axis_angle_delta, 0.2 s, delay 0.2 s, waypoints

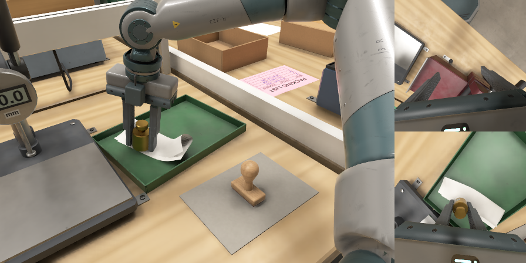R 437 -613 22, 17 -2 -99, -98 7 -17, 41. L 678 -79 245, 0 0 -100, 0 100 0, 128. Camera 213 -121 409, 16 -81 -57, -98 -17 -3

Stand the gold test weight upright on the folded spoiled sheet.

right position: -0.3 -0.1 0.3; rotation: -0.09 -0.86 -0.51 8.4; gripper: 3.1
left position: -0.1 0.0 0.0; rotation: -0.67 -0.70 -0.25 0.2
